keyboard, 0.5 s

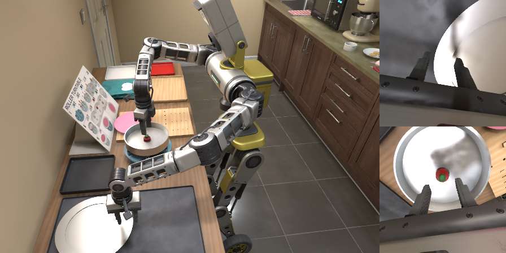R -191 765 997, 0 100 0, 26 0 97, 48. L -222 882 612, 0 100 0, -99 0 -14, 48. Base. Camera 921, 0 60 80, 100 0 0

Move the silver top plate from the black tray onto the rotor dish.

L> f11 w1 x4
